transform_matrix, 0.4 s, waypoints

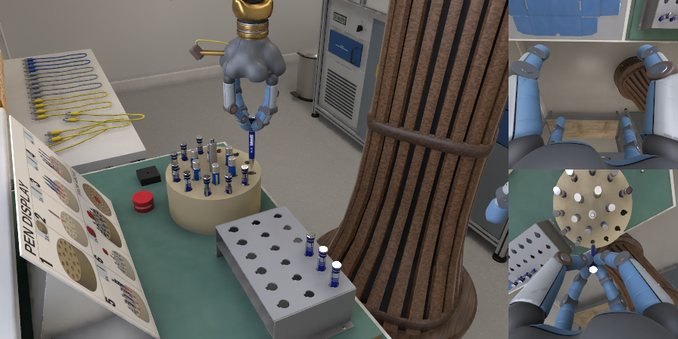R 496 -282 1040, 0 0 -100, -94 33 0, 9, tips 0 -14 178, 15 0 178, 0 15 178, -15 0 178. L 701 293 1149, 0 0 -100, 20 -98 0, 195, tips 0 110 179, 110 0 179, 0 -110 179, -110 0 179. Camera 1229 142 1482, -72 -41 -56, -50 87 1
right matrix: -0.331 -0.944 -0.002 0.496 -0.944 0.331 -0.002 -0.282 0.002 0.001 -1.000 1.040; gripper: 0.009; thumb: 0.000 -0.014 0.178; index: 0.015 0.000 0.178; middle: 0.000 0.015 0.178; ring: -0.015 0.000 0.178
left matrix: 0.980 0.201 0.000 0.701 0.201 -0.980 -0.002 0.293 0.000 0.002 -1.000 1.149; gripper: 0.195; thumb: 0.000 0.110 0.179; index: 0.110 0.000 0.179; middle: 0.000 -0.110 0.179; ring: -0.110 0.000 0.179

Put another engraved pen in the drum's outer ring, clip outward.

right matrix: -0.332 -0.943 -0.001 0.497 -0.943 0.332 -0.002 -0.281 0.002 0.001 -1.000 1.009; gripper: 0.000; thumb: 0.000 -0.010 0.176; index: 0.011 0.000 0.176; middle: -0.001 0.008 0.175; ring: -0.008 0.000 0.175
left matrix: 0.980 0.201 0.000 0.701 0.201 -0.980 -0.002 0.293 -0.001 0.002 -1.000 1.149
